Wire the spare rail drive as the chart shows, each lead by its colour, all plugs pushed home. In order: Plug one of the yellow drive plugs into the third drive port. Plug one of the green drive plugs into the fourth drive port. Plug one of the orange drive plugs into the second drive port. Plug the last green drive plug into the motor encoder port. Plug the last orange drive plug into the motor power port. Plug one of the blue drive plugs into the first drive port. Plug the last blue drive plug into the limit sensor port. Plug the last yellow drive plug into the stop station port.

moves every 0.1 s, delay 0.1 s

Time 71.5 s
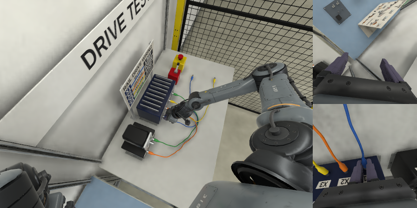C563 R515709332462591517461500408015e604601328 L434606223476589461407466482094e431503191 E454563

R487500506
R488499505
R486499506
R484499507
R497499501501500502500
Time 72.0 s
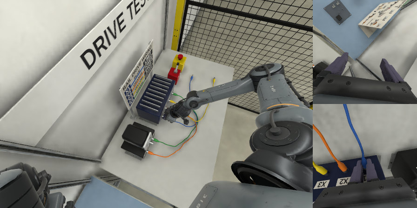C563 R514709332464592516461500408015e602602328 L434606223476589461407467482094e430502191 E454563

hold
hold
R496499502
hold
hold
R499498501501501502500
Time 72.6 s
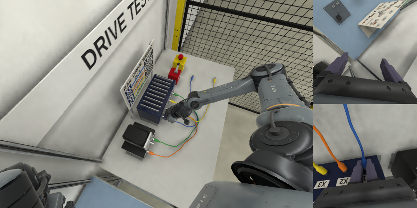C563 R515710332463591517461501408015e603602328 L434606223475589461408466482094e431503191 E454563

R501498500
R502498499
hold
hold
R501499500500499500517
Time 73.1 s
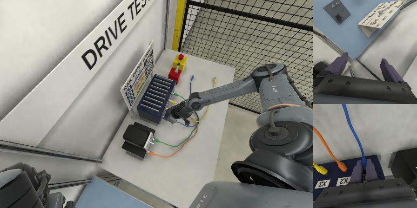C563 R515709332461590518460501408015e604602328 L433606223475589461408466482094e431503191 E454563

hold
R500499500
R500499501
hold
hold
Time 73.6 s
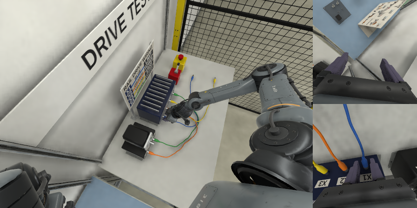C563 R515709332461591517461501408032e604602328 L433606223475589461408466482094e431503191 E454563

R502496499
R507491498500501500500
R518486500500504500500
R528483504500507500500
R537485517500513500500
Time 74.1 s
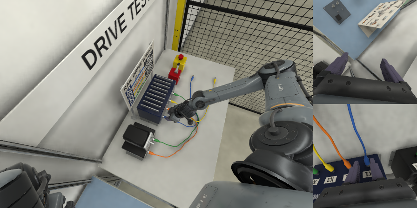C563 R520704332462590519457501410032e608597327 L433606223475589461408466482094e431503191 E454563

R542488530499520500500
R541490542499524500500
R537491551500526500500
R531490557500527500500
R527490560500527500500
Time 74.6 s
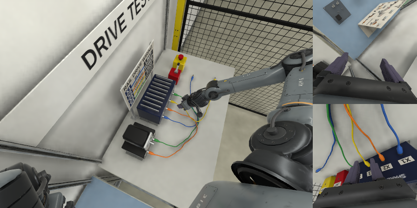C563 R542698353473591532424500436032e617583325 L434606223475589461408466482094e431503191 E454563

R526491560500526500500
R526491560500526500500
R526490560500527500500
R527490560500527500500
R527491559500526500500
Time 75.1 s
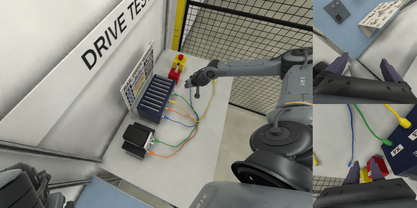C563 R557692387492591541402499482032e615583326 L433606223475589461408466482094e431503191 E454563

R526491558500526499500e477515512
R525491556500526499500
R522491553501524499500
R517494538500518499500
R511496523500511500500
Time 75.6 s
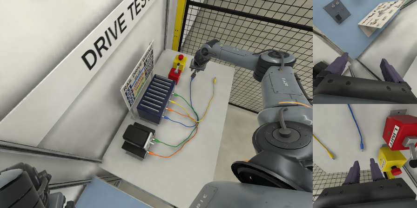C563 R571688417512591540405499530032e602592333 L433606223475589461408466482094e431503191 E454563

R506498511
R502500504501501499500
hold
hold
L500501500
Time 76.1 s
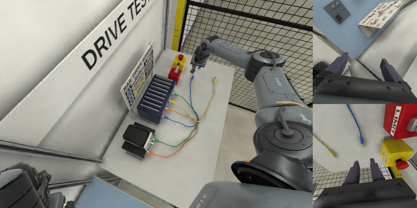C563 R573687422515591539407500536032e596594335 L433606223475589461408466482094e431503191 E454563

R500505500e500504500 L500505500e500505500
R500513500e500512501 L500512500e501513499
R500520499e500519500 L500519500e500520500
R500524499e499523500 L500524500e498522502
R499524500e498523500 L500525500e498522503
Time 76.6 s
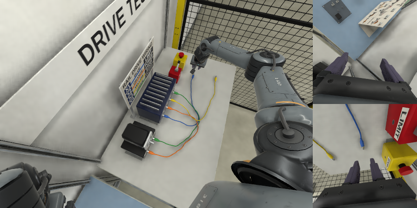C563 R573688422515591539407500536032e596593335 L433607223475589461408466482094e431502191 E454563

R499522500e498521500 L500522500e499521501
R501519500e500519500 L500520500e500520500
R501515500e502517500 L500515500e502517497
R500508500e502511500 L500507500e503511496
Le502504497
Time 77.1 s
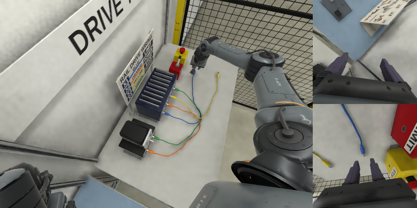C563 R573688422515591539407500536032e596594335 L433607223475589461408466482094e430502191 E454563

R500499501
L500501500
hold
R500501500
R501506500
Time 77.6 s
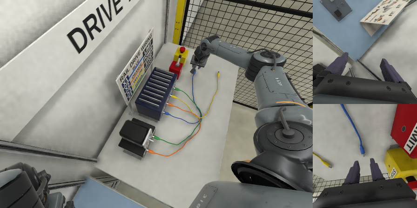C563 R573687422515591540407500536032e596594335 L433606223475589461408466482094e431503191 E454563

R502514501
R503522501
R503528502
R502526502
R501520502
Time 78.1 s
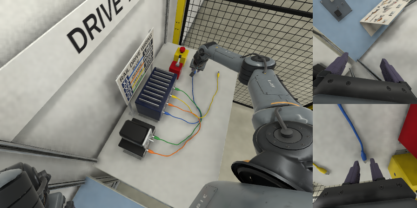C563 R574698423515591539407500536032e592599335 L434606223475589461408466482094e431503191 E454563

R502514501
R501509501500500500468
R500506500
R499503500
hold
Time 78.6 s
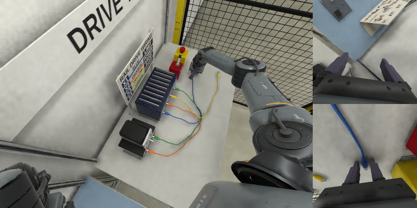C563 R574704423515591539407500536028e587603335 L433606223475589461408466482094e431503191 E454563

R500500501500500500500
hold
hold
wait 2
R499496499500496500500
R498491498500491500500
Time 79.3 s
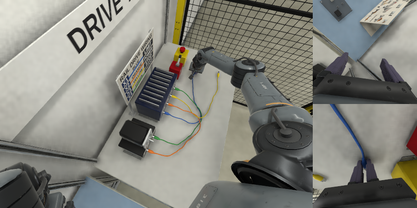C563 R574704423515591539407500536014e587604335 L433606223475589461408466482094e431503191 E454563

R498483496500484500500
R495478493500477500500
R494478489500473500500
R492480487500472501500
R492482485499472501500
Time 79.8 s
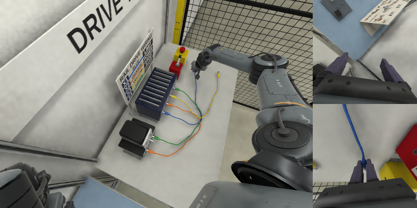C563 R572694420501590543400501502014e601594332 L433606223475589461408466482094e431503191 E454563

R493483484499471500500
R493486484500471500500
R492490483500472500500
R491495484500472501500
R490500487500472501500
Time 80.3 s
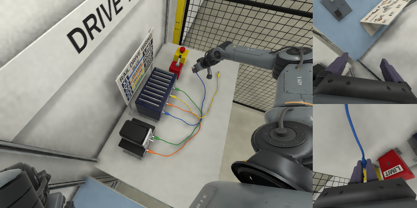C563 R568686411479591537414501449014e612584328 L434606223475589461408466482094e431503191 E454563

R487507491500472500500
R482511497500473500500
R479512502500477500500
R480511506500481500500e472515513
R485508505500489500500
